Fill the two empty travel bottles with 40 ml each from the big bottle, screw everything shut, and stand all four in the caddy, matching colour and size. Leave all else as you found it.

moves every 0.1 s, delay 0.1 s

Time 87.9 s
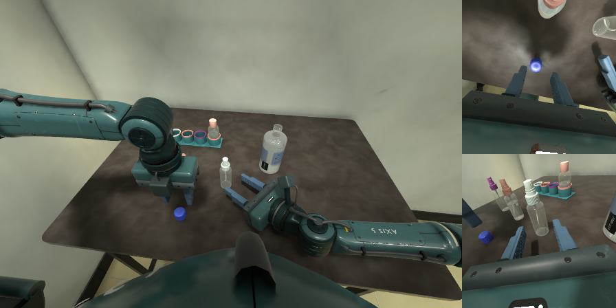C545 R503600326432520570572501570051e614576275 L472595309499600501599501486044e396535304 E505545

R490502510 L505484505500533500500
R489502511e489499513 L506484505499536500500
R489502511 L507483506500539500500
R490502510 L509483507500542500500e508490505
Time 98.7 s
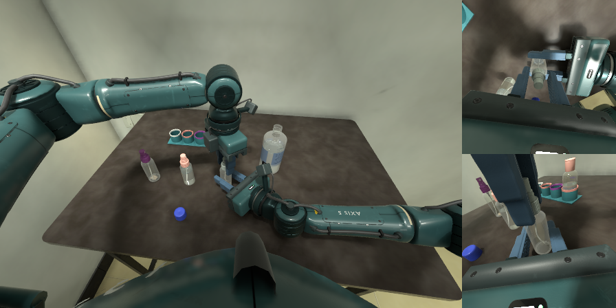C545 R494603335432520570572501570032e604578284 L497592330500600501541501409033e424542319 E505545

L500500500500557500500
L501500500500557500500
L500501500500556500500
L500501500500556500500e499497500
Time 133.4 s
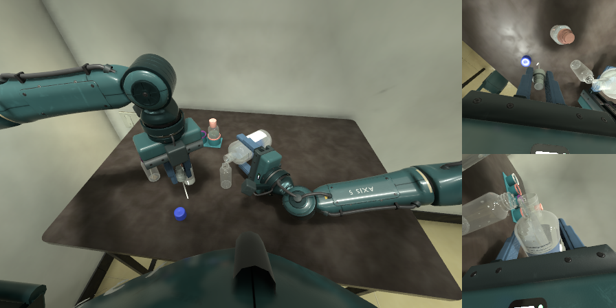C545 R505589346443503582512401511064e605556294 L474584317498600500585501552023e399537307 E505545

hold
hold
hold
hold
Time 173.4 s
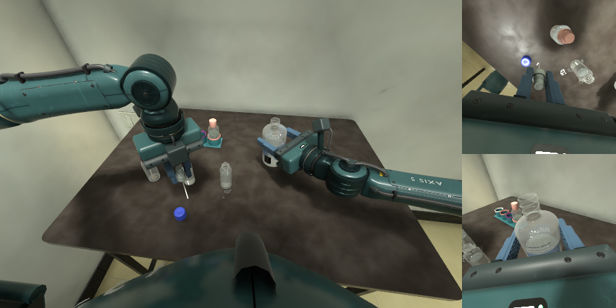C545 R528581353447517583582486555064e623557274 L474584317498600500585501552023e399537307 E505545

R503506499496501506500
R502506499497501506500
R500506499497501505500
R499505500498501503500
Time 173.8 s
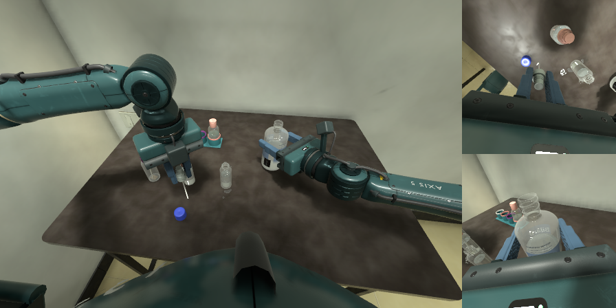C545 R529583353447517583584497554064e623559272 L474584317498600500585501552023e399537307 E505545

R500505500499500502500
R500505500
R500505499
hold
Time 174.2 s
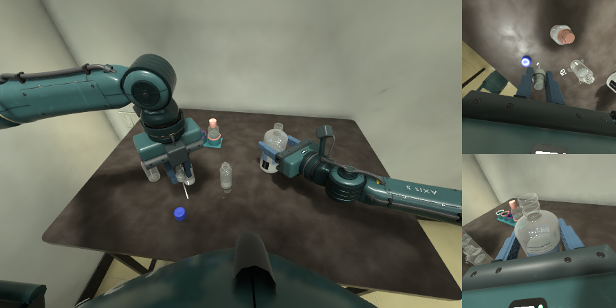C545 R529586353447517583584501554064e623562272 L474584317498600500585501552023e399537307 E505545

hold
hold
hold
hold
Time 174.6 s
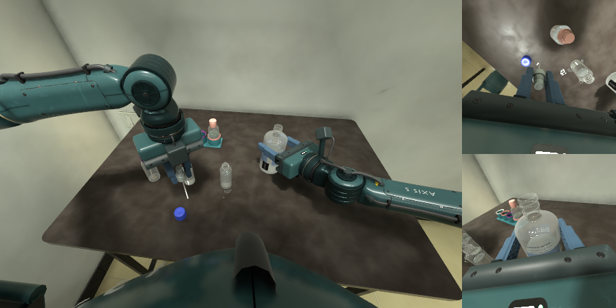C545 R529586353447517583584501554064e623562272 L474584317498600500585501552023e399537307 E505545

hold
hold
hold
R500501500499500500524
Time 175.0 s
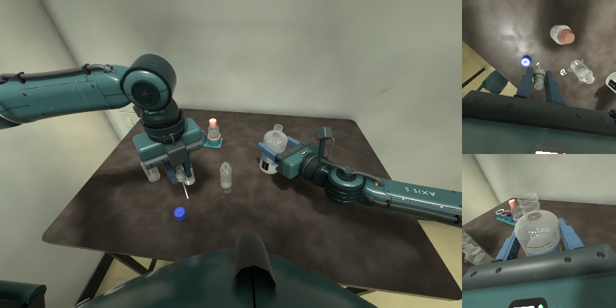C545 R529586353447517583584501554064e623562272 L474584317498600500585501552023e399537307 E505545

hold
hold
hold
hold
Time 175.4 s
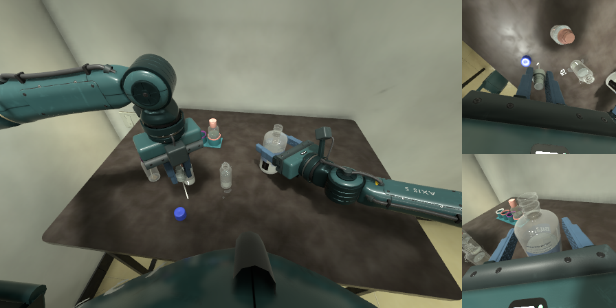C545 R529586353447517583584501554085e623562272 L474584317498600500585501552023e399537307 E505545

hold
hold
hold
R503500495 L500497500
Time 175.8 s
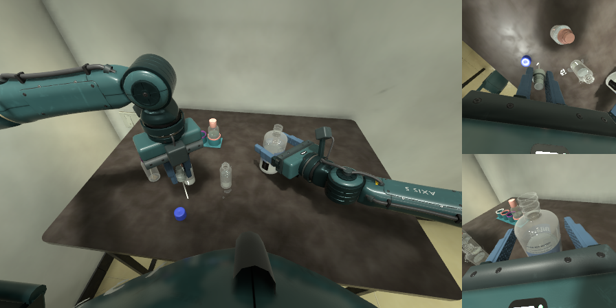C545 R529586353447517583584501554088e623562272 L474584317498600500585501552023e399537307 E505545

R506500489 L501494500
R510499484 L501491500500499500500
R513498481 L501490500500498500500
R514498479 L501488500500498500500
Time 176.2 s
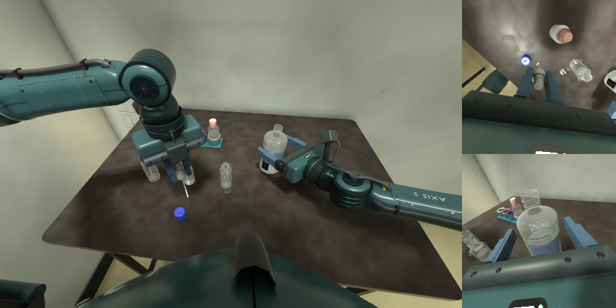C545 R531586349447517583584501553088e625561268 L475582317498600500585501553023e399536307 E505545

R514499479 L502486501500498500500
R511499482 L504485502500497500500e504490502
R509500485500500500466 L505485503500497500500e507489503
R504501487500499500500 L507486504500497500500e508490504
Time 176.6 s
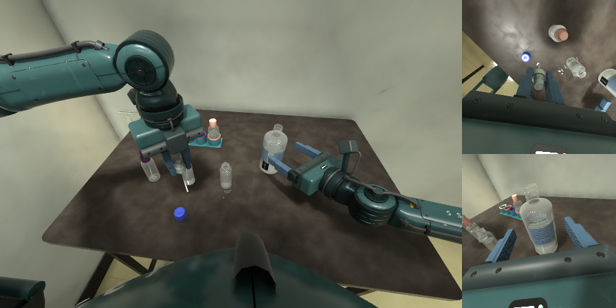C545 R537586341447517583585501553088e630559259 L476576317499600500583501556023e401533307 E505545

R501502488500498500500 L508486506500497500500
R496504487500497500500 L510486508500497500500
R492505484500497500500 L512486508500497500500
R487507481500496499500 L513489508500497500500
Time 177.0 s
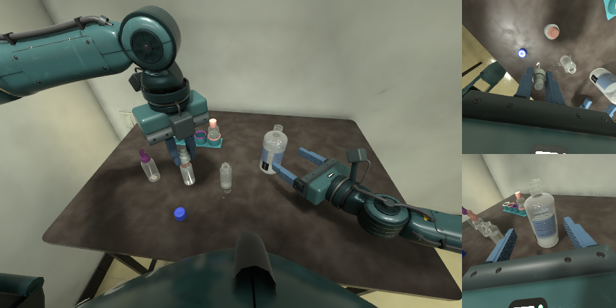C545 R537587335445517582583501555082e631559254 L479570320499600500581501559023e404529309 E505545

R483509481499496499500 L513491509500497500500
R479510481499495500500 L515495510500497500500
R477512481499495500500 L516497511500497500500
R475513483499495499500 L516499511500497500500
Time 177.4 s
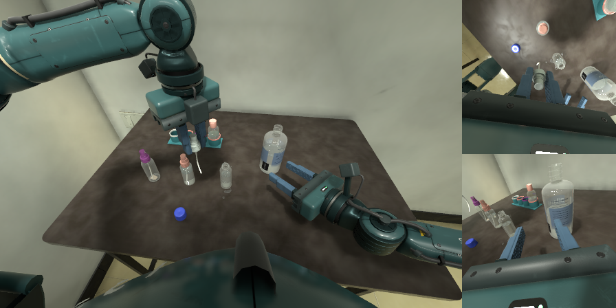C545 R530590327441518578580501560054e630562255 L485566323498600500578501563023e411527312 E505545

R473513486499495499500 L515499510500497500500
R473513490500494500500 L514501510501497499500
R474513493500494500500 L514502511501497499500
R475512496499496499500 L513504510
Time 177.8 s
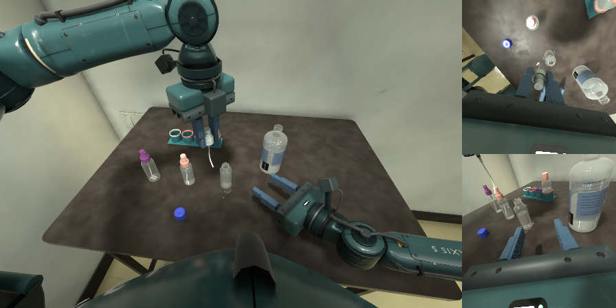C545 R520595321435519574575501566054e626568260 L491566328498600500575501566023e417526315 E505545

R476510500499497499500e485510522 L512504509500498500500
R479508503 L509504508500498500500
R482506506 L508504507500498500500
R485503507 L506504505
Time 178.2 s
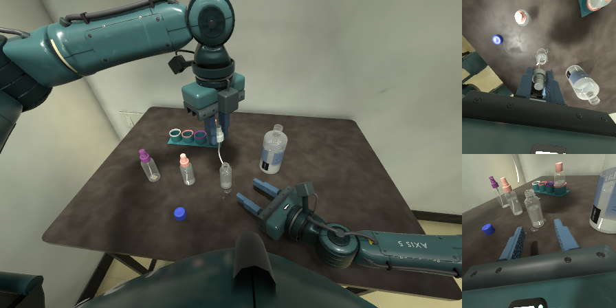C545 R510600321432520570572501570054e620573268 L496567332499600500573501569023e422527317 E505545

R488501507 L505503504500499500500
R493501505 L502502503
hold
hold
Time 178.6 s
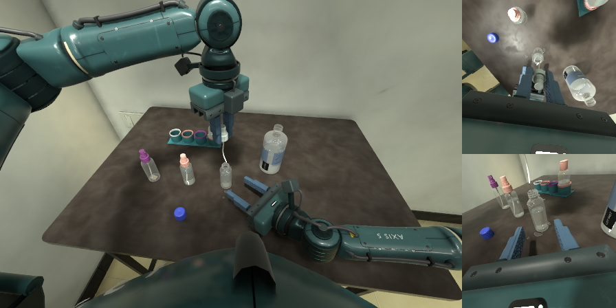C545 R505601324432520570572501570054e615576273 L498569334499600500572501570023e424527317 E505545

hold
hold
hold
R501500499
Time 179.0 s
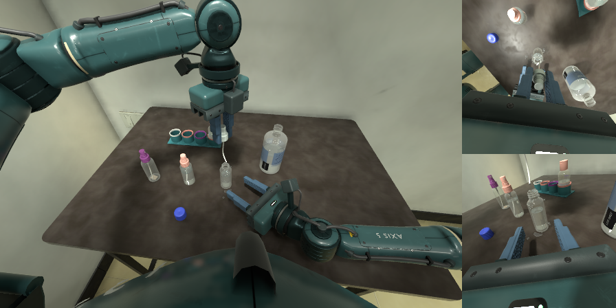C545 R505601324432520570572501570054e615576273 L498569334499600500572501570023e424527317 E505545

hold
hold
hold
R496500504
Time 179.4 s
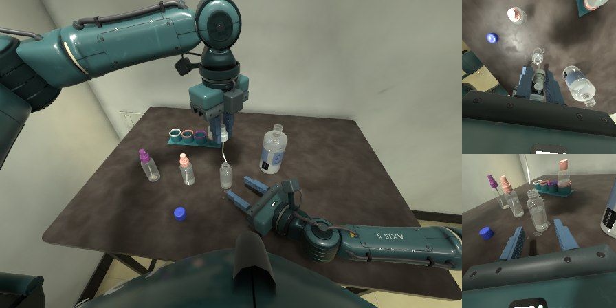C545 R505601324432520570572501570054e616576273 L498569334499600500572501570023e424527317 E505545

R491501508
R487501513
R486502516
R485502517
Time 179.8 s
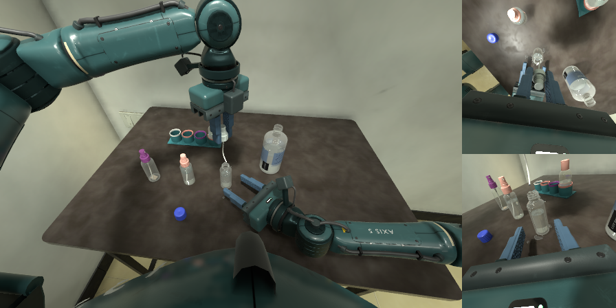C545 R502601326432520570572501570054e613577276 L498569334499600500572501570023e424527317 E505545

R484503516
R486503514
R490502511
R495501506
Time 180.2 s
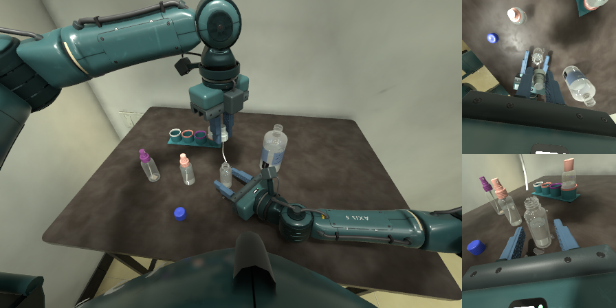C545 R495602333432520570572501570054e606578282 L498569334499600500572501570023e424527317 E505545

hold
hold
R500500499500500500460
R500500500500500500460
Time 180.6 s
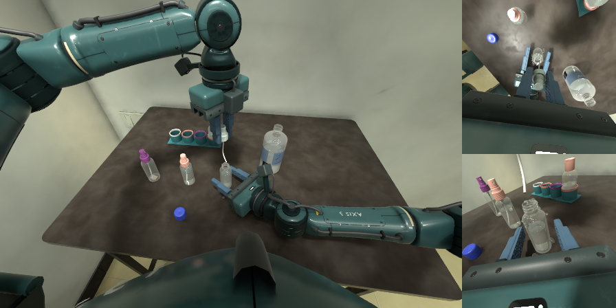C545 R494602335432520570572501570054e605578283 L498569334499600500572501570023e424527317 E505545

R500500500500500500460
R500500500500500500460
hold
hold
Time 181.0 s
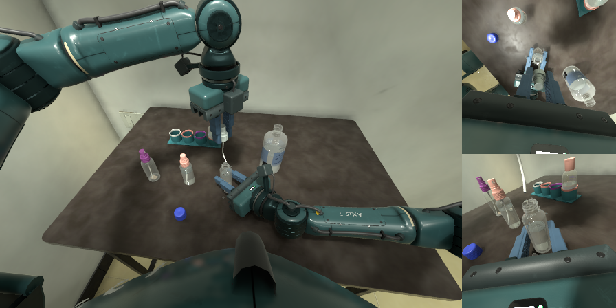C545 R494603335432521570572501570032e605579283 L498569334499600500572501570023e424527317 E505545

hold
hold
L500503500
L501506500
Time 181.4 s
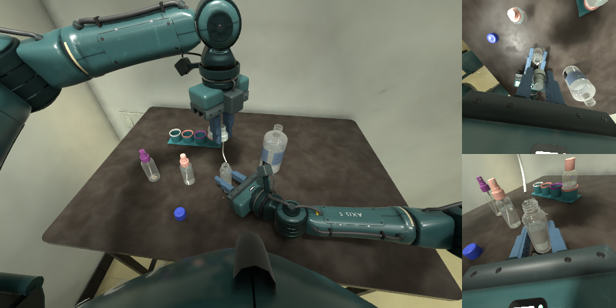C545 R494603335432521570572501570032e605579283 L498569334499600500572501570023e424527317 E505545

L501509500
L500510500
L500510500
L500508500
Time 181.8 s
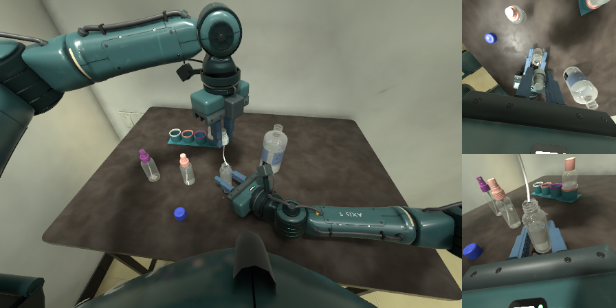C545 R494603335432521570572501570032e605579283 L498572334499600500572501570023e424529318 E505545

L500506498
L501504496
L501505496
L501508496
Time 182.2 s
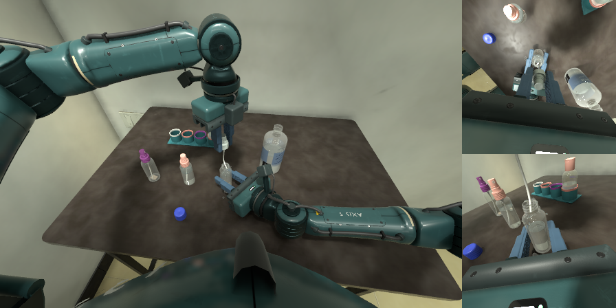C545 R494603335432521570572501570032e605579283 L498575333499600500572501570023e424530318 E505545

L501511497e500501500
L501512498
L501511499
L501512500
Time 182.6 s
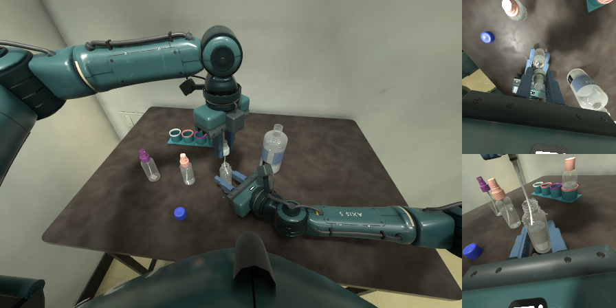C545 R494602335432521570572501570032e605578283 L499579332499600500572501570023e424531318 E505545

L501511500
L501511499
L500510499
L500509500
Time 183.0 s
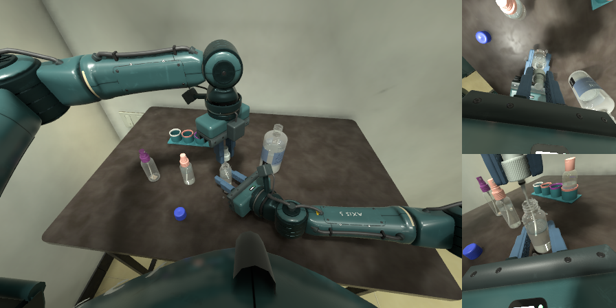C545 R494602335432521570572501570032e605578283 L499583331499600500572501570023e424534318 E505545

L500508500
L500507500
hold
hold
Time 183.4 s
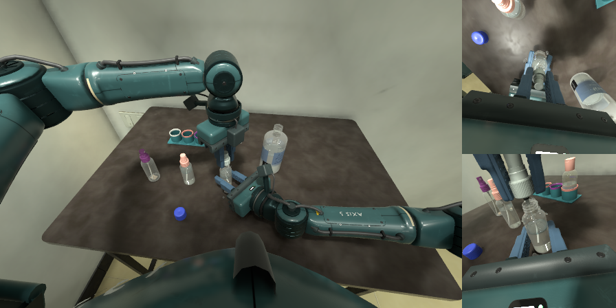C545 R494602335432521570572501570032e605578283 L499587331499600500572501570023e424535318 E505545

hold
hold
L500501500
L500503500
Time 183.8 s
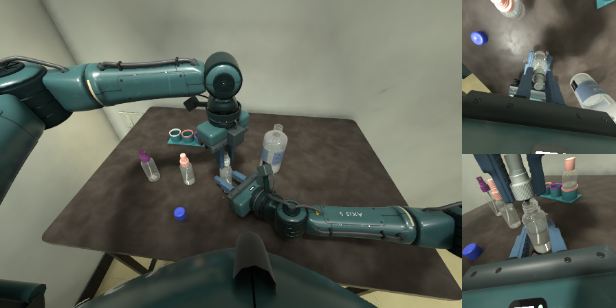C545 R494602335432521570572501570032e605578283 L499587331499600500572501570023e424536318 E505545

L500505500
L501506500
L501506501
L500506501
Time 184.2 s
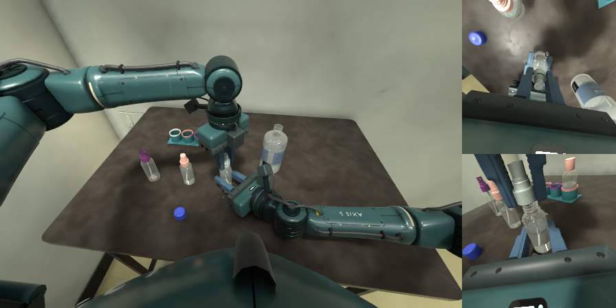C545 R494602335432521570572501570032e605578283 L499589331499600500572501570023e424537318 E505545

L500506501
L500507501
L500508501
hold
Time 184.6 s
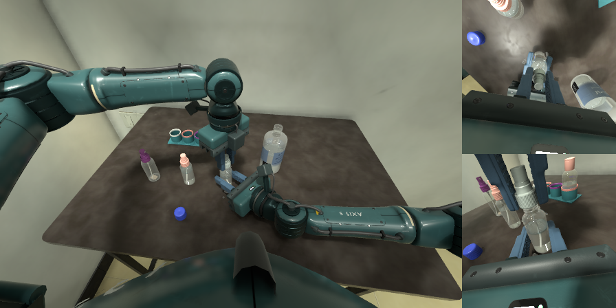C545 R494603335432521570572501570032e605578283 L500590332499600500572501570023e424537319 E505545

hold
hold
hold
L499508501500518500500
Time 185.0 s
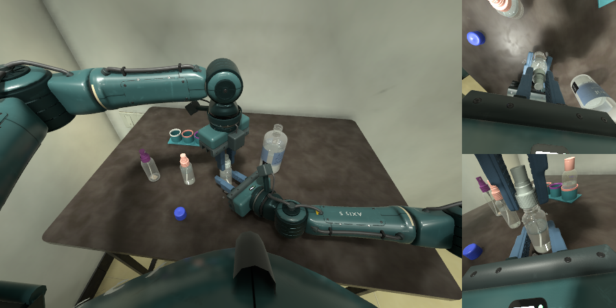C545 R494602335432521570572501569032e605578283 L500590332499600500572501570023e424537319 E505545

L499508501500537500500
L499508501499546500500e500502500
L500508501499546500500
L500509500499546500500
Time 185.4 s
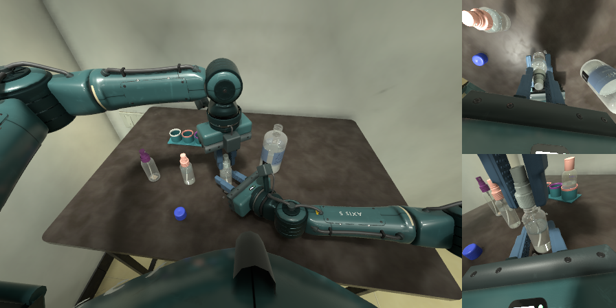C545 R494602335432521570572501569032e605578283 L499589331499600501594501535023e424537319 E505545

L500508500500547500500
L500502500500547500500
L500502500500546500500
L500502500500546500500e500500500
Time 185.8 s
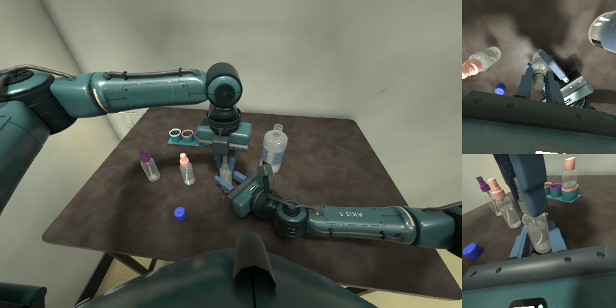C545 R494602335432521570572501570032e605578283 L499591331499600501595501470023e424539319 E505545

L500502500500546500500
L500502500500547500500
L499502500500547500500
L499501500500546500500e501499500
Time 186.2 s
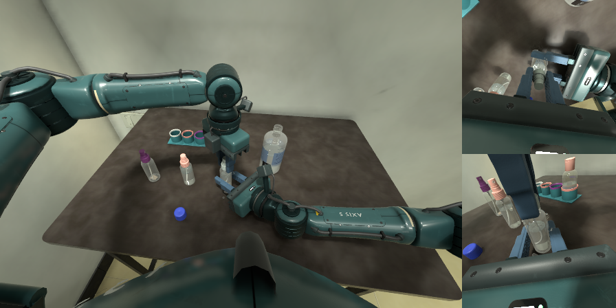C545 R494603335432521570572501570032e605579283 L498592330500600502557501418023e424539319 E505545

L500501500500546500500
L500501500500546500500
L500501500500546500500
L500501500500546500500
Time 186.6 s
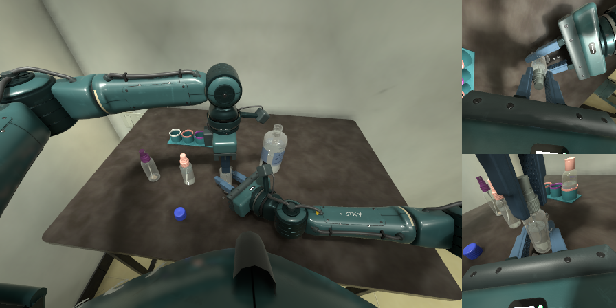C545 R494603335432521570572501570032e605578283 L497592331501600501494501400023e424539319 E505545

L500501500500546500500e500500500
L500501500500546500500
L500501500500546500500
L500501500500546500500
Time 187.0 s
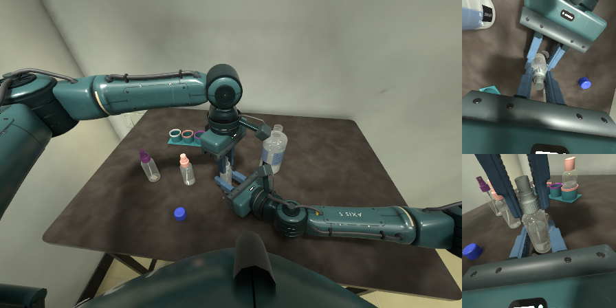C545 R494603335432521570572501570032e605578283 L497592332501600500434501425023e424540319 E505545

L500501500500546500500e500500500
L500501500500546500500
L500501500500546500500
L500501500500546499500e500499499
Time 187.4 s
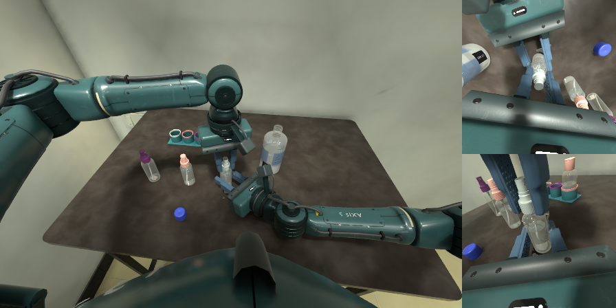C545 R494603335432521570572501570032e605579283 L497592332501600499402501482023e424540319 E505545

L500501501500546499500
L500501501500546500500
L501501501500546500500
L501502500500546500500
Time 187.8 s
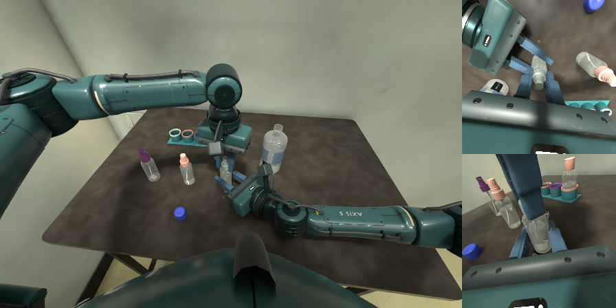C545 R494602335432521570572501569032e605578283 L497592333500600499411501546023e424540319 E505545

L500502501500543499500e500500500
L500502501500528499500
hold
hold
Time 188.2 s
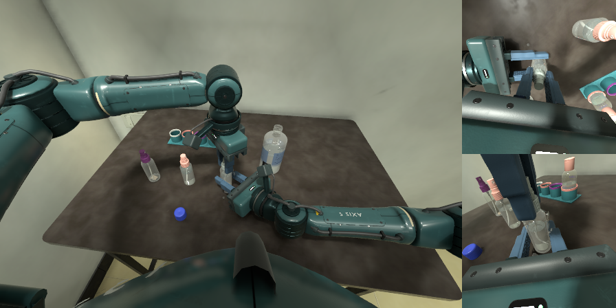C545 R494603335432521570572501569032e605579283 L498592333500600498450501587023e424540319 E505545

hold
hold
hold
hold
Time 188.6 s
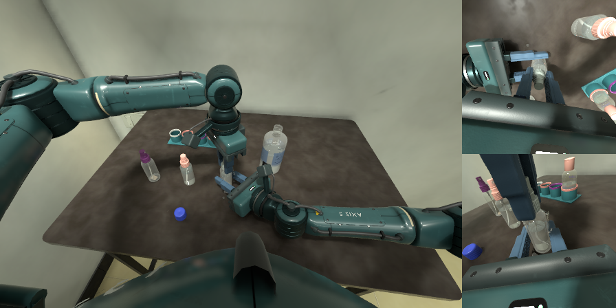C545 R494603335432521570572501569032e605579283 L498592333500600498451501587023e424540319 E505545

hold
hold
hold
hold
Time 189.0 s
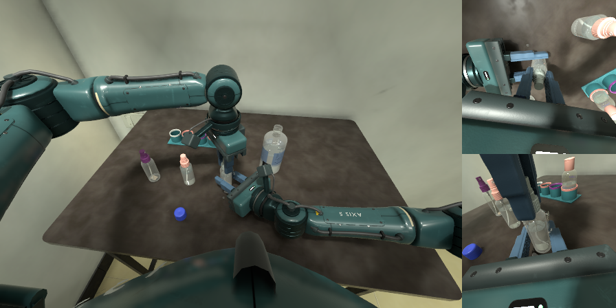C545 R494603335432521570572501569032e605579283 L498592333500600498451501587023e424540319 E505545

hold
hold
hold
hold
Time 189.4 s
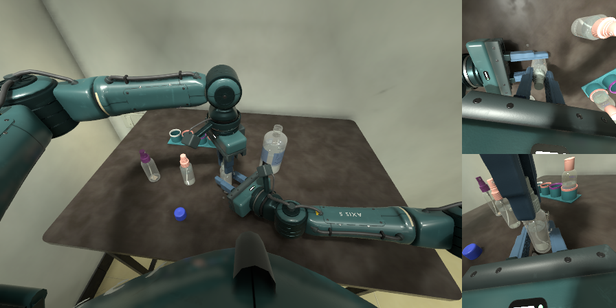C545 R494603335432521570572501569032e605579283 L498592333500600498451501587023e424540319 E505545

hold
hold
hold
hold
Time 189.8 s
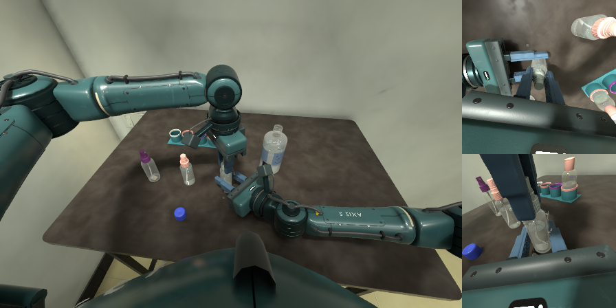C545 R494603335432521570572501569032e605579283 L498592333500600498451501587023e424540319 E505545

hold
hold
hold
hold
